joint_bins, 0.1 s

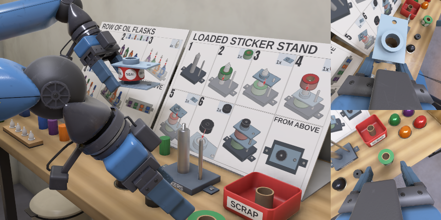R joints 2 -12 101 0 -47 0, 503 -226 84, 66 -1 -75, -3 -100 0, 76. L joints 9 -1 103 35 -79 -56, 528 161 162, 45 -49 -74, -74 -67 0, 57. Torso joints 816. Camera 332 -673 357, 33 90 -29, 94 -34 0

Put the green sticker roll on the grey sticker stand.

128 133 117 128 133 128 206 128 128 128 128 128 128 133 128
